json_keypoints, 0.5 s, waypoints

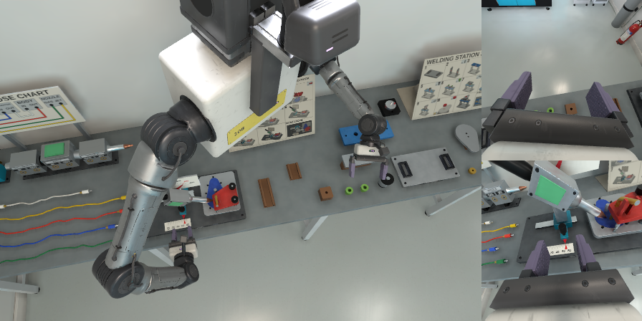R 61 -333 150, -81 47 -34, 50 87 0, 47. L 372 277 320, 59 -58 -56, -73 -69 -6, 94. Base. Camera 432 -347 1411, -33 27 -91, 65 76 -1
{"right": {"points": [159.0, -389.4, 190.4, 44.7, -361.7, 149.5, 78.2, -304.0, 149.5]}, "left": {"points": [301.5, 347.0, 387.4, 330.9, 238.4, 316.7, 413.7, 316.6, 323.0]}, "base": [0.0, 0.0, 0.000]}

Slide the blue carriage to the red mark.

{"done": true}
